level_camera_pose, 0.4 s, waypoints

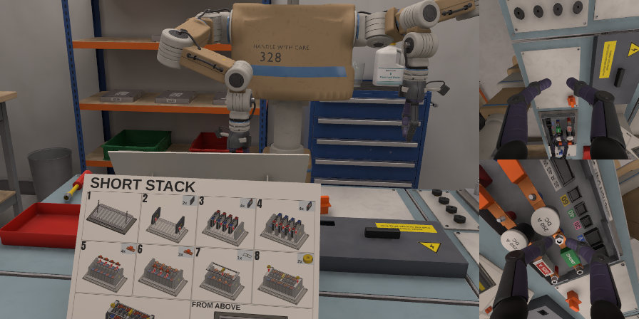R 1 472 1236, -1 100 0, 62 0 79, 20, tips 0 -18 146, 0 18 146. L 460 312 1153, 0 100 0, -13 0 -99, 24, tips 0 20 146, 0 -20 146. Base. Camera 537, 0 32 95, 100 -1 0
R500618559499600500562500579020t500500500i500500500 L615578538500600500487500401024t500500500i500500500 B500500500

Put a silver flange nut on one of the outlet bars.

R481611558500600500546500589020i500501500
